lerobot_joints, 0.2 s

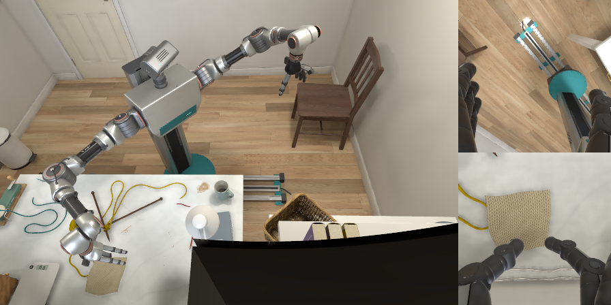R joints 107 84 -103 89 91 -95 -41, 468 -701 173, -2 -1 -100, 71 71 -2, 24, tips 0 -22 145, 23 98 133, 0 20 147, -23 103 129. L joints 136 47 -114 59 -69 115 -80, 554 424 481, 0 0 -100, 0 -100 0, 126, tips 0 76 145, 23 -74 147, 0 -74 147, -23 -74 147. Torso joints 605. Base. Camera 1115 -459 1335, -46 37 -81, 69 72 -6
{"right_j1.pos": 106.8, "right_j2.pos": 84.3, "right_j3.pos": -103.4, "right_j4.pos": 88.9, "right_j5.pos": 91.1, "right_j6.pos": -94.7, "right_j7.pos": -40.6, "right_grip.pos": 19, "right_thumb_x.pos": 0.0, "right_thumb_y.pos": -22.1, "right_thumb_z.pos": 145.0, "right_index_x.pos": 23.0, "right_index_y.pos": 98.0, "right_index_z.pos": 133.2, "right_middle_x.pos": 0.0, "right_middle_y.pos": 19.7, "right_middle_z.pos": 146.7, "right_ring_x.pos": -23.0, "right_ring_y.pos": 102.6, "right_ring_z.pos": 129.1, "left_j1.pos": 136.1, "left_j2.pos": 46.6, "left_j3.pos": -113.8, "left_j4.pos": 58.8, "left_j5.pos": -69.2, "left_j6.pos": 115.2, "left_j7.pos": -79.7, "left_grip.pos": 100, "left_thumb_x.pos": 0.0, "left_thumb_y.pos": 75.7, "left_thumb_z.pos": 144.9, "left_index_x.pos": 23.0, "left_index_y.pos": -74.1, "left_index_z.pos": 146.5, "left_middle_x.pos": 0.0, "left_middle_y.pos": -74.1, "left_middle_z.pos": 146.5, "left_ring_x.pos": -23.0, "left_ring_y.pos": -74.1, "left_ring_z.pos": 146.5, "t1.pos": 604.6, "forward.pos": 0.0, "left.pos": 0.0, "turn_left.pos": 0.0}

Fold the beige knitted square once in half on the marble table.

{"right_j1.pos": 107.5, "right_j2.pos": 81.5, "right_j3.pos": -113.3, "right_j4.pos": 86.9, "right_j5.pos": 91.6, "right_j6.pos": -85.7, "right_j7.pos": -40.9, "right_grip.pos": 19, "right_thumb_x.pos": 0.0, "right_thumb_y.pos": -22.1, "right_thumb_z.pos": 144.8, "right_index_x.pos": 23.0, "right_index_y.pos": 102.7, "right_index_z.pos": 129.4, "right_middle_x.pos": 0.0, "right_middle_y.pos": 20.3, "right_middle_z.pos": 146.8, "right_ring_x.pos": -23.0, "right_ring_y.pos": 103.1, "right_ring_z.pos": 128.7, "left_j1.pos": 136.0, "left_j2.pos": 46.5, "left_j3.pos": -113.6, "left_j4.pos": 58.6, "left_j5.pos": -69.4, "left_j6.pos": 115.4, "left_j7.pos": -79.8, "left_grip.pos": 100, "left_thumb_x.pos": 0.0, "left_thumb_y.pos": 75.7, "left_thumb_z.pos": 144.9, "left_index_x.pos": 23.0, "left_index_y.pos": -74.1, "left_index_z.pos": 146.5, "left_middle_x.pos": 0.0, "left_middle_y.pos": -74.1, "left_middle_z.pos": 146.5, "left_ring_x.pos": -23.0, "left_ring_y.pos": -74.1, "left_ring_z.pos": 146.5, "t1.pos": 603.6, "forward.pos": 0.1, "left.pos": 0.1, "turn_left.pos": 0.0}
